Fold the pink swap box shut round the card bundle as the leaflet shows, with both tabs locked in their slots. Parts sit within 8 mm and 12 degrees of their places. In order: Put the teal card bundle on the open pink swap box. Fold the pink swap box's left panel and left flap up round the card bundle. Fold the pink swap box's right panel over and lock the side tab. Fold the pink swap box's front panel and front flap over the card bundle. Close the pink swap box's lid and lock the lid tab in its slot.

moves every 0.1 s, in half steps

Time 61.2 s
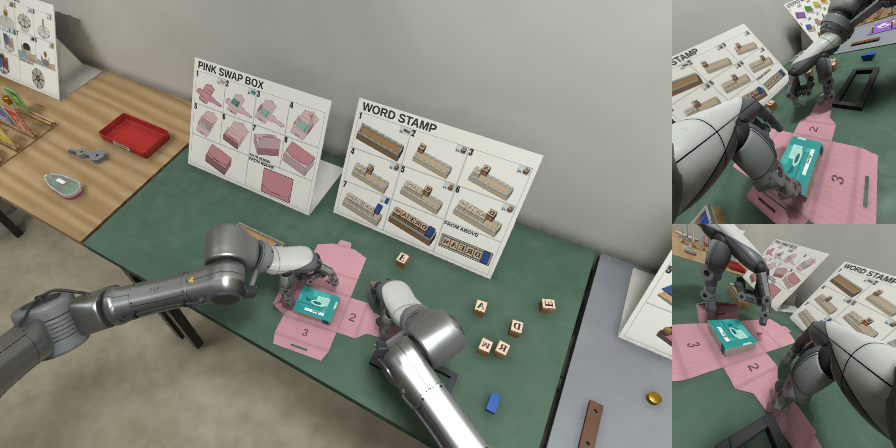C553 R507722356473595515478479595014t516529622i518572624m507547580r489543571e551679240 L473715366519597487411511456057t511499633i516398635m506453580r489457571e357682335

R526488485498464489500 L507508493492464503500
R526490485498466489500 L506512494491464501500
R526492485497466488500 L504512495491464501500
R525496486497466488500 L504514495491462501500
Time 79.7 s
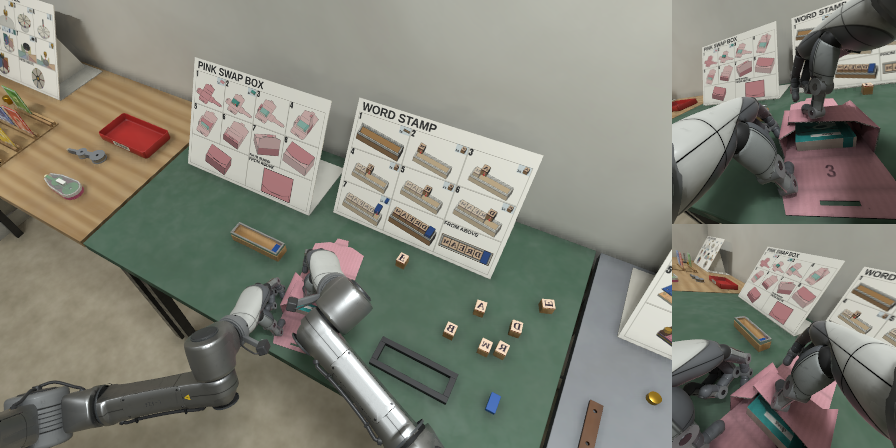C553 R468716374462591519499480598014t516530622i518573624m507547580r489543571e527691262 L455727362543587524500527404026t515479622i517420624m507453580r489457572e350708301

Rt500499500
hold
Rt500498500
R500502500 L499506498t499502501i500502500
R497506499500496500500 L492492498t501496500i501505500
R498510497500494500500t500498501 L485476495502500503500t501495500
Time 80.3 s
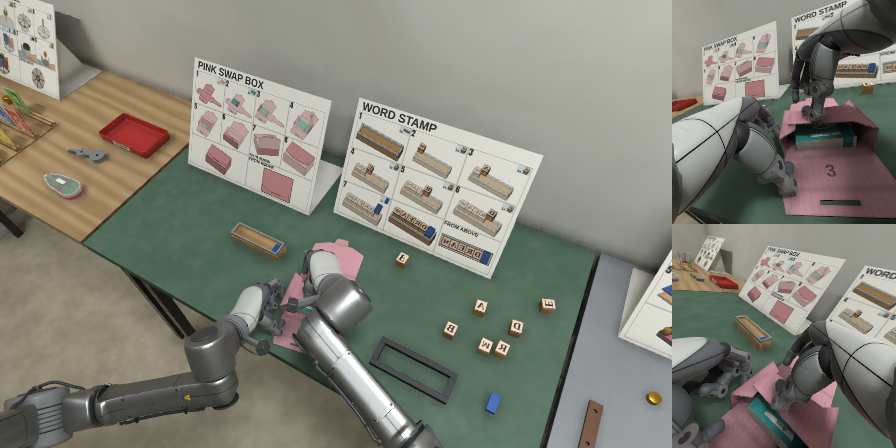C553 R468717374462591518498480598014t516530622i518573624m507547580r489543571e527691262 L455726362543587524500526404024t515478622i517422624m507453580r489457572e350708301

R498510497 L484470479500504512500i501505500
R499512496500498500500 L488476460495508522500t501495500i500504500e505490523
Rt499497502 L492482448494510530500t500496499i500504499r500500499
R499508498 L493484449492510532500t501487497i502513496m500500497r500500497
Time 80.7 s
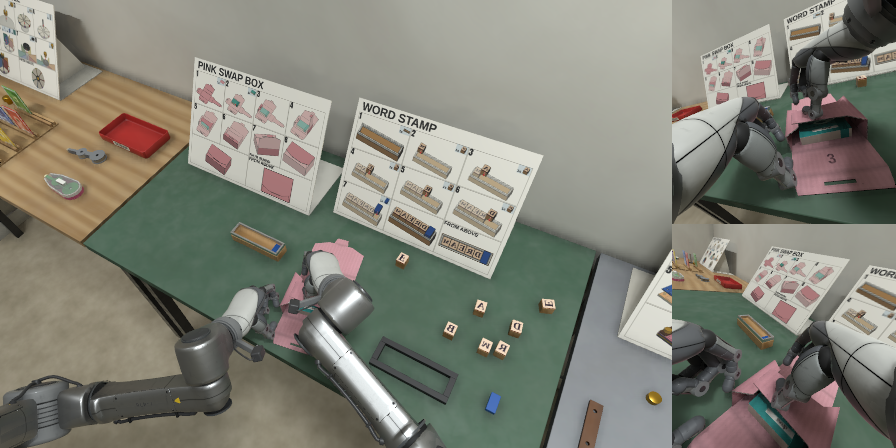C553 R468717373462591517496480598012t517531621i518573624m507547580r489543571e528690262 L452722355532592521493524403015t516472622i518428623m507453580r489457572e350706304

R500490500t499495503 L497494452492510532500t500499500i500501500m500499500r500499500
R500472507502498499500 L505504456490510533500i499497501m500500501r500500501
R498472544503490501500 L515524464491506534500m500500502
R495486580506482501500t500501499 L521536474495504532500e554494517
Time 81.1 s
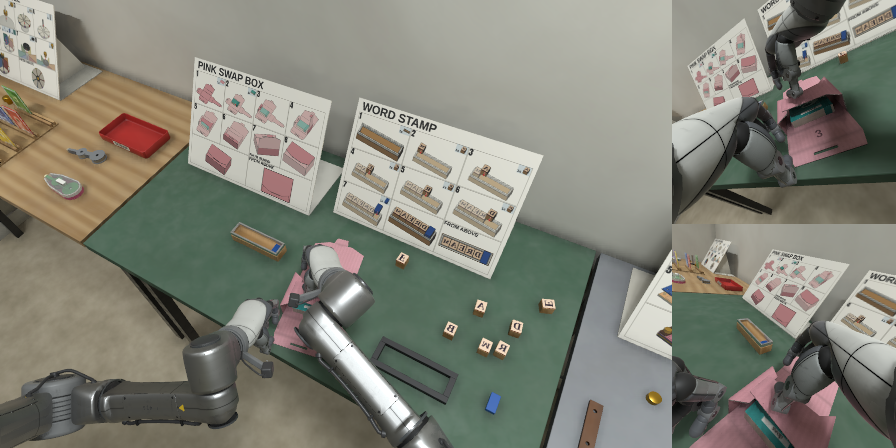C553 R468714375462591517495480598017t516527624i518573624m507547580r489543571e529687266 L451722347515598514483517403012t516470622i518429623m507453580r489457571e358706307

R496506600506476501500 L515528486497502521500
R497522595504478499500t501502499 L506510494
R498550563504486499500
R497574525
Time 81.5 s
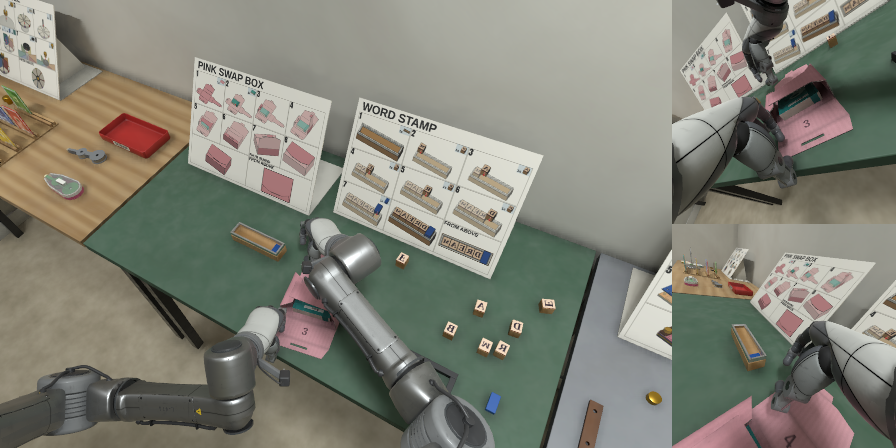C553 R467717394459590513480477595015t516529623i518573624m507547580r489543571e524676282 L453727345503599512480513403014t516471622i518428623m507453580r489457571e362706308

R501568497
R503544486
R502526484
R500522486500500500500
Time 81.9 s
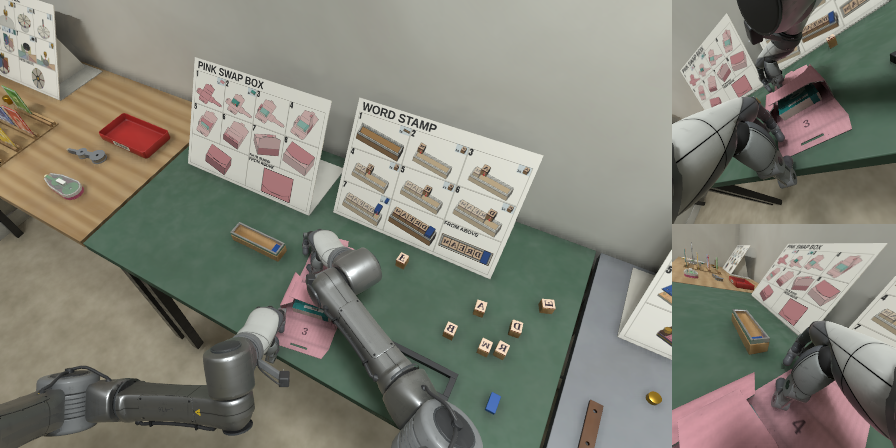C553 R467728394459590514479476595011t517533621i518573624m507547580r489543571e522679281 L453727345503599512480513403014t516471622i518428623m507453580r489457571e362705308

hold
Rt499493503 L499500503
Rt498491503
Rt498490503
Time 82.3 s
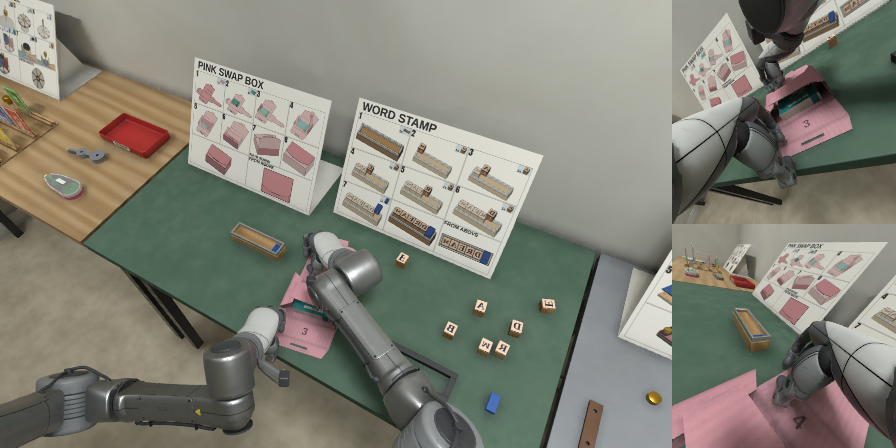C553 R467728393459590513479476595008t517535620i518573624m507547580r489543571e522679280 L453727345503599512480513403014t516471622i518428623m507453580r489457571e362705308

Rt498489504 L500500500
Rt498488504 L501508504498502501500
Rt498487504 L501514509
Rt497485504 L504512517
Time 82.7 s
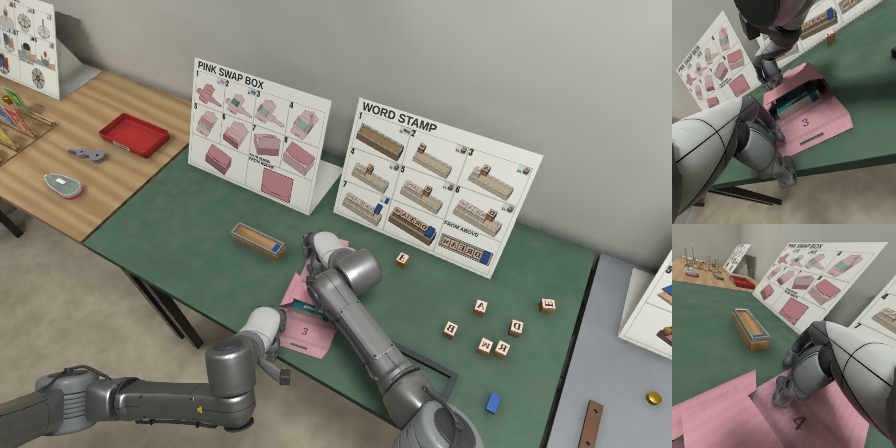C553 R467728394459590513479476595009t517534620i518573624m507547580r489543571e522679281 L454729346502599512479512403014t516471622i518428623m507453580r489457571e362705308

Rt497484505 L506504520
Rt497484505 L504502514
Rt497483505 L503500508
Rt497482505 L501496504t501495500
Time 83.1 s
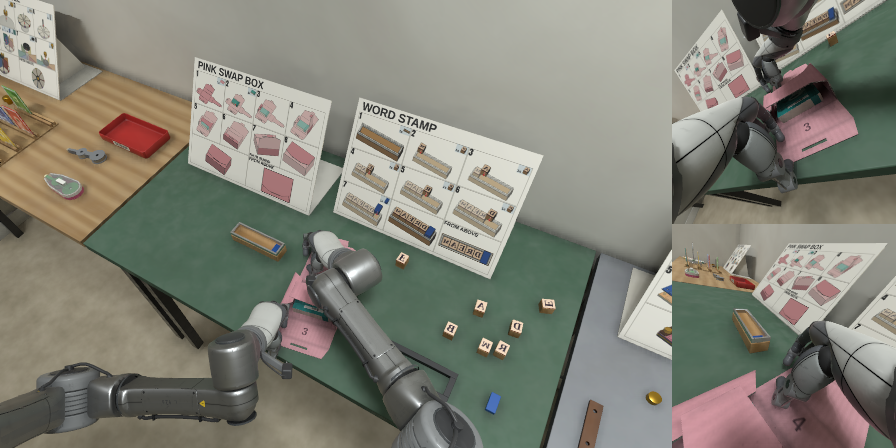C553 R467728394459590514479476595010t517534621i518573624m507547580r489543571e522679281 L454729348502599511479511403019t515476622i518428623m507453580r489457571e363705309

Rt497481505 L499490503t501494500
Rt496480505 L499482503t501492499
Rt496479504 L501474502t502491499
L502468506t502490498
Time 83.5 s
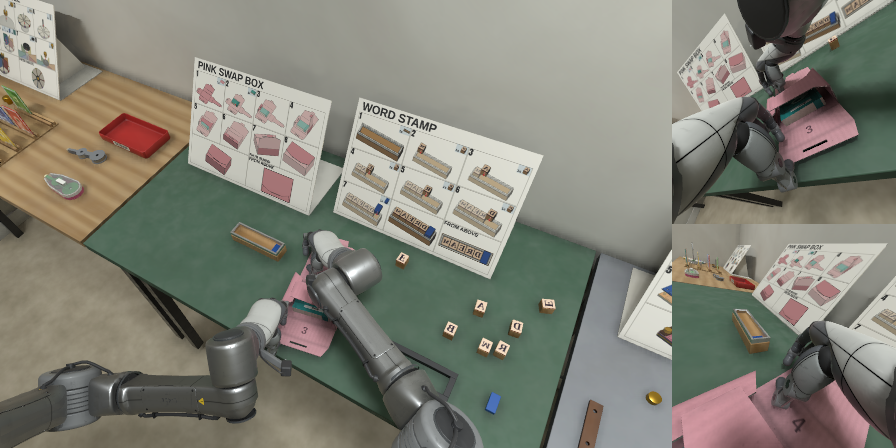C553 R467728394459590514479476595011t517533621i518573624m507547580r489543571e522679281 L454726348502599511479512403018t515475623i518428623m507453580r489457571e364704310

Rt496478504 L505464511t502490498
Rt496478504 L507458522504500499500t502489498e513484527
Rt496478504 L511454531506500498500t502488497e515480533
Rt496478504 L513458539506500498500
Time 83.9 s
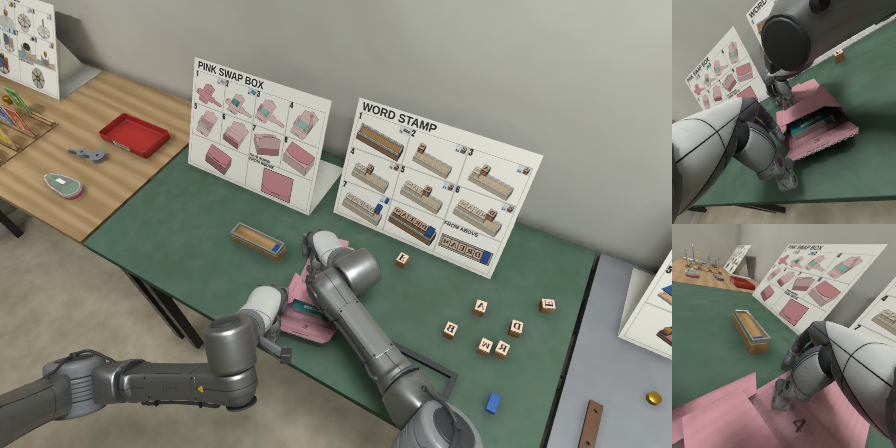C553 R467728394459590514479476595013t516530622i518573624m507547580r489543571e522679281 L456716352503599514479514403016t516473622i518428623m507453580r489457571e366702314

L516470542506500498500t502488497
Rt496478504 L517482544507500500500
L515488538506500498500t501496500
L509492525t500499500
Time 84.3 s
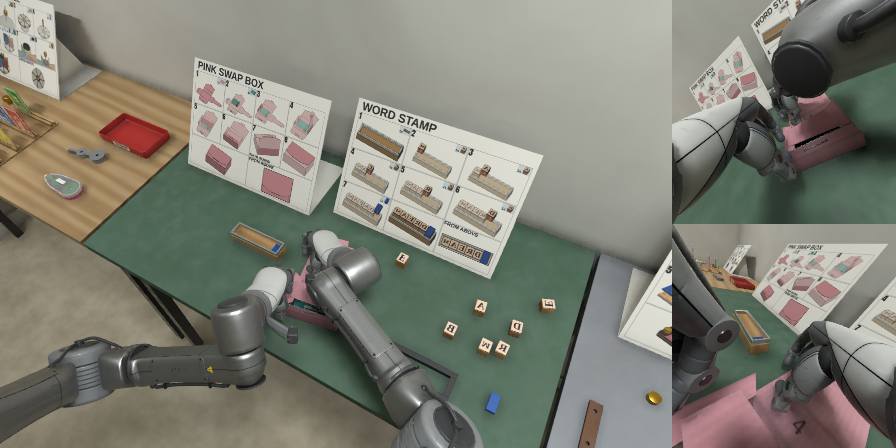C553 R467728394459590513479476595015t516529622i518573624m507547580r489543571e522679281 L459713360504598517479518404007t517464620i518428623m507453580r489457571e369698319

Lt500501501
L500498500t500503501
Lt499504501
Lt499504501
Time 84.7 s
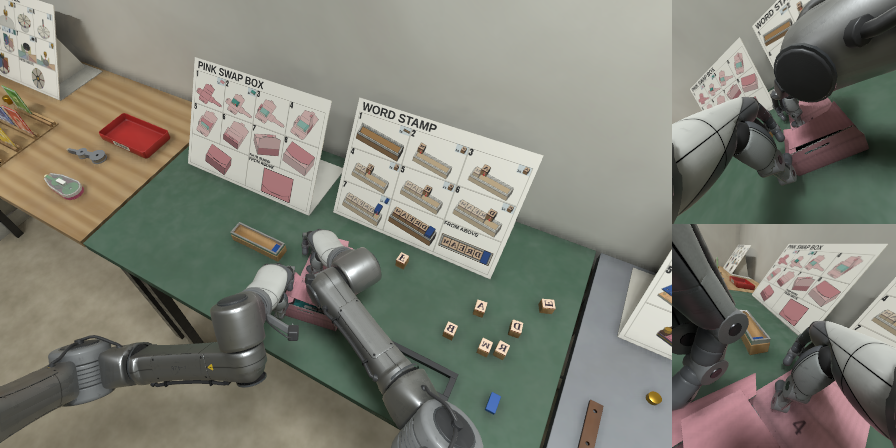C553 R467728394459590513479476595015t516529622i518573624m507547580r489543571e522679281 L459712361504598518479518404011t517468622i518428623m507453580r489457571e370698319

hold
Lt500502500
hold
Lt500501500
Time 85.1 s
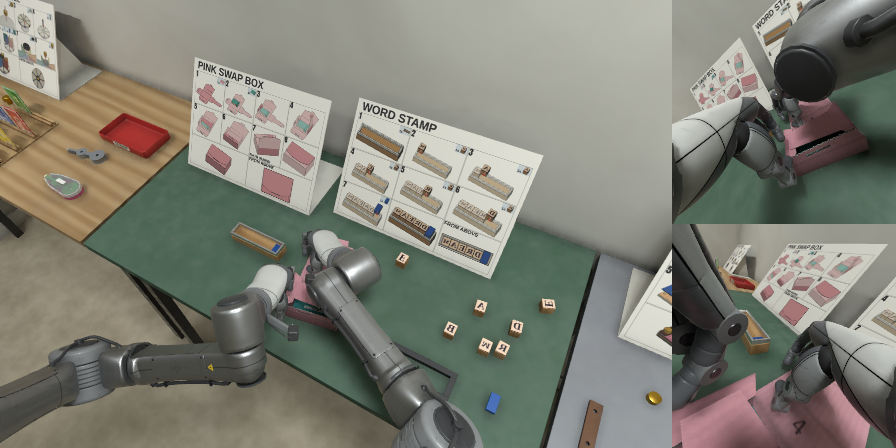C553 R467728394459590513479476595015t516529622i518573624m507547580r489543571e522679281 L459712361504598518479518404014t516471622i518428623m507453580r489457571e370698319

hold
hold
L505500511
Rt496480504 L510502522
L510504522
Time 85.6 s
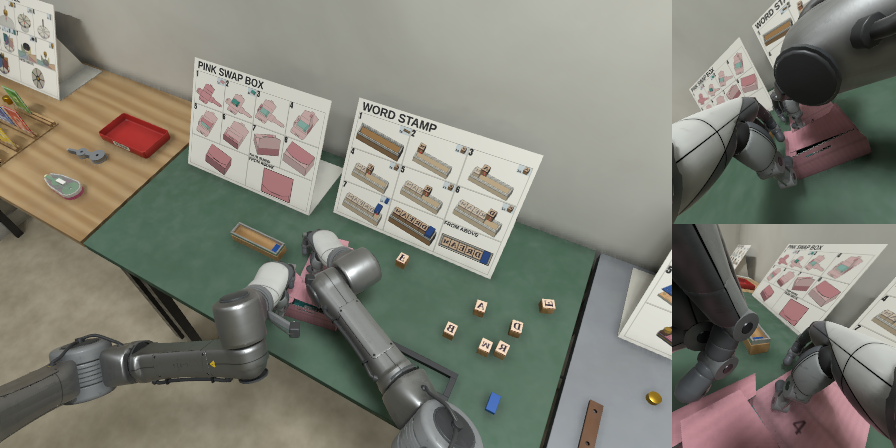C553 R467728394459590514479476595015t516529622i518573624m507547580r489543571e522679281 L460712363504598518479518404014t516471622i518428623m507453580r489457571e370698320

L507506515
L505508511
L503512512e497494507
L503516512t501496500
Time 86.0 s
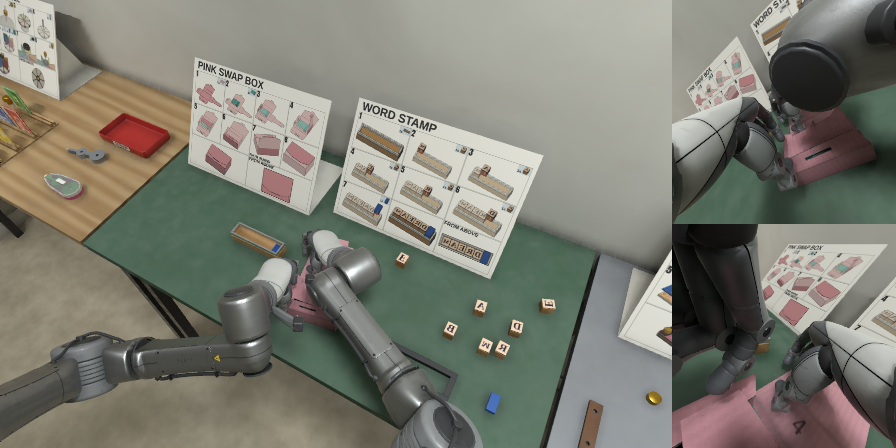C553 R467727394459590514479476595015t516529622i518573624m507547580r489543571e522679281 L461713366504598518479518404016t516473622i518428623m507453580r489457571e371697321

Rt497481503 L504518509
L502518506t501496501
L501516504502498499500
L496512505502486492500
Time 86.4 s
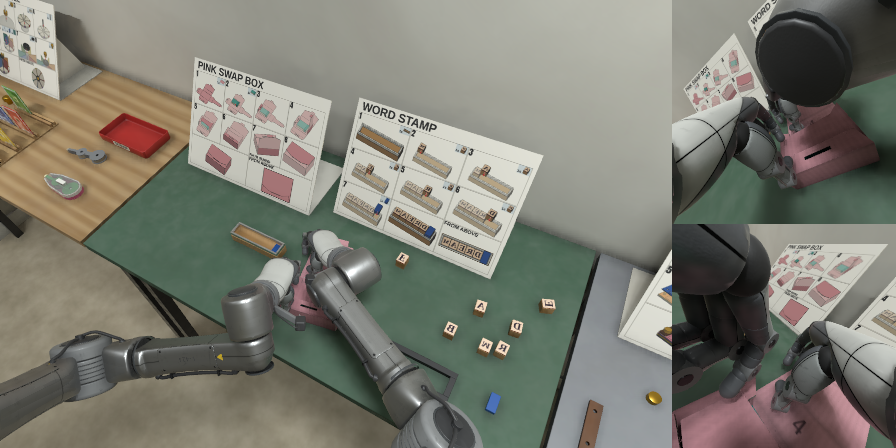C553 R467728394459590514479476595014t516529622i518573624m507547580r489543571e522679281 L462716367504598518479518404014t516471622i518428623m507453580r489457571e370697321

L491508504499476484500
L488504503499472477500
L487504502501474476500
Rt497482504 L488504500502476477500
